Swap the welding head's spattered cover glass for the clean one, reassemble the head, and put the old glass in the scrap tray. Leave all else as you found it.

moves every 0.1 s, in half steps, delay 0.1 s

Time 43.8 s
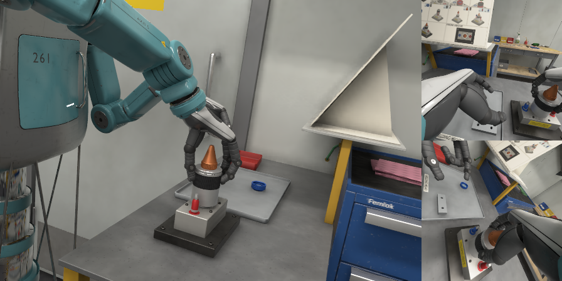C514 R508558416500600499588501548043t515517624i525575625m506575625e442480355 L508550459508569428401500489035t515488624i515419625m506457574e433559529

R500494498500438500500
R502494498500442500500e495550490
R502496500500442500500
R502498498502438502500
R500498500502440500500
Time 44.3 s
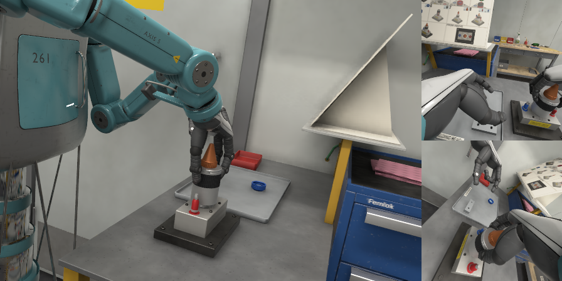C514 R508557416500600499549500587043t515516624i525575625m507575625e442490355 L508550459508569428401500489035t515488624i515419625m506457574e433559529

R500498500502462500500
hold
hold
R500496502
R500492500
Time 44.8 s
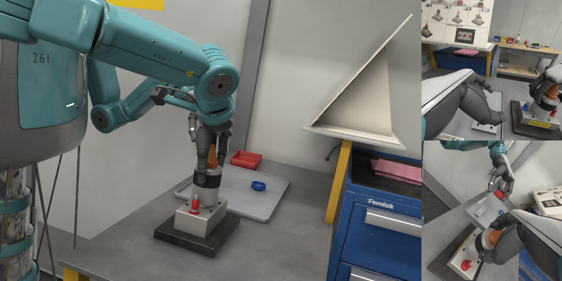C514 R508557416500600501534499594043t515516624i525575625m507575625e443494357 L508550459508569428401500489035t515488624i515419625m506457574e433559529

R500484500498500500500
R500472500
R500462500
R500448500
R500440500
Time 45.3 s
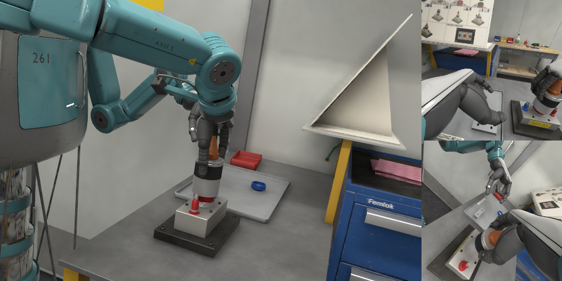C514 R508551416500600500534500594043t515516624i525575625m507575625e443490356 L508550459508569428401500489035t515488624i515419625m506457574e433559529

R500440500
R498442498
R492454483500506500500
R484468463500512500500
R475486432500520500500t504536489m499480493e450484449
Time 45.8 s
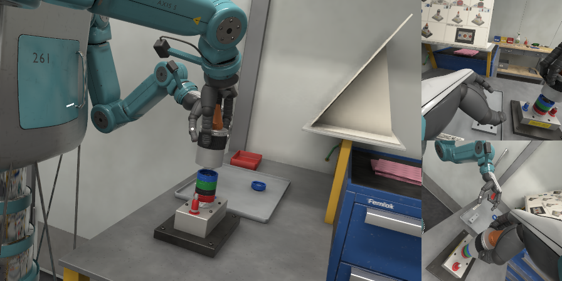C514 R507537414500600499536500593043t515516624i525575625m507575625e440484352 L508550459508569428401500489035t515488624i515419625m506457574e433559529

R467502411500526500500e435490438 L500500496
R462528407500530500500e429504439 L497498476502496500500e513500489
R467552419502530500500e436516450 L495494452504490502500e528496477
R476578440500524502500e454526469 L492492424506486501500e544490461
R484594459500520502500e474534485 L492490404508484501500e559482446
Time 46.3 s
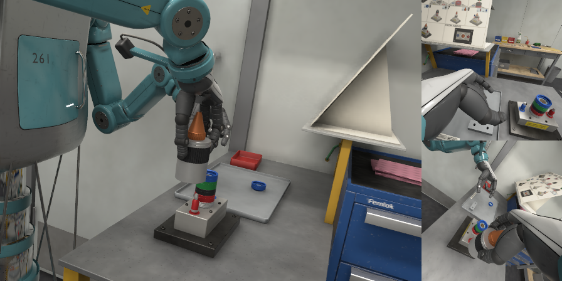C514 R499544393501600500558500582043t517516624i525575625m506574625e424486339 L508549452510571430401500485035t515488624i515419625m506457574e438558524

R489602473500518500500e485538494 L491490396508482501500e568476435
R492600477500518500500e492536497 L490490401508482501500e567468431
R492582483500514500500 L489490419506484501500e554468440
R495556488500510498500 L494492442504490502500e537472454
R497528494 L497496470502496500500e520484476
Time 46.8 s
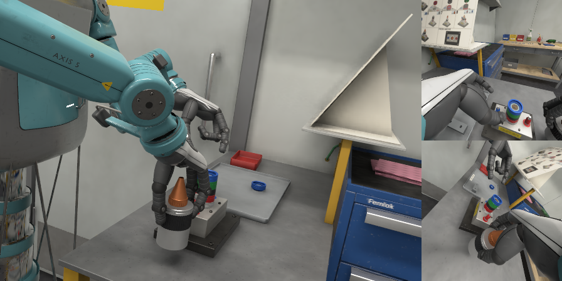C514 R496568386500600500569500572043t517516624i525575625m506574625e422494338 L506547428520575437405500470035t515488624i515419625m506457574e453550508

R500508498498502500500 L499498490
Rt501536489m500481493
hold
hold
L503516488
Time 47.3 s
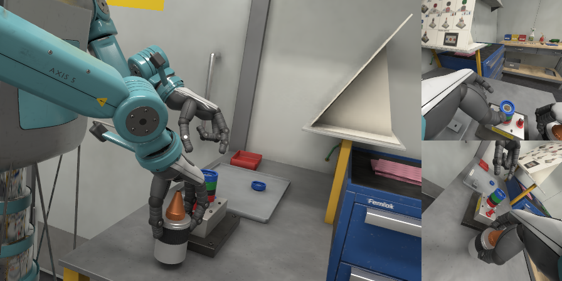C514 R496570386500600500571500571043t516516624i525575625m506574625e422495338 L506547426521576438405501469035t515488624i515419625m506457574e454550507

L507530475
L509538469
L509538469
L507532473
L506524481
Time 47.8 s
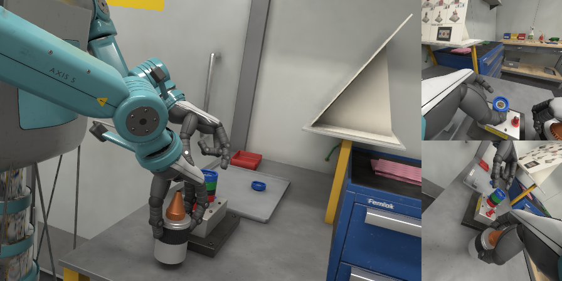C514 R496570386500600500570500571043t516516624i525575625m506575625e422494338 L508555418520576438405500469035t515488624i515419625m506457574e452550504

L503514490
hold
hold
hold
L498498502t500495500i500505500
hold
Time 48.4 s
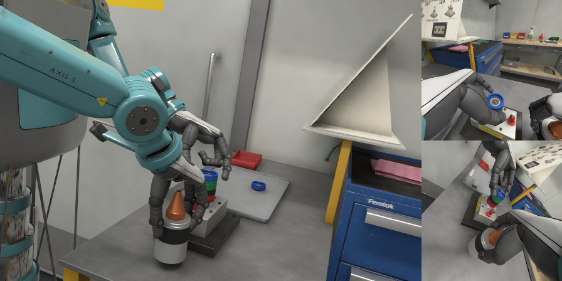C514 R496570386500600500570500571043t516516624i525575625m506575625e422495338 L508557417521576438405500469035t515488624i515419625m506457574e452550503

L500498500i500505500
L500498500t500496500i500505500
Lt500496500i500505500
Lt500496500i500505500
Lt500496500i500505500
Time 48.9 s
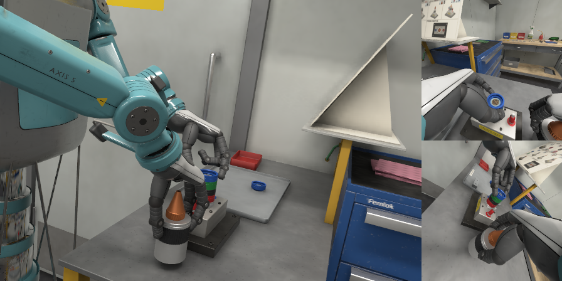C514 R496570386500600500570500571043t516516624i525575625m506575625e422495338 L508557417521576438405500469023t515480625i515429626m506457574e452550503

Lt500499500i500501500
Lt500494499i500506499m500500499
Lt500489498i501511498m500500497
Lt500487497i501513497
Lm500500497
Lt501486497i502515496m500500497
Lm500500497
Lm500500497
L500494500
L500486500i501514497m500500497
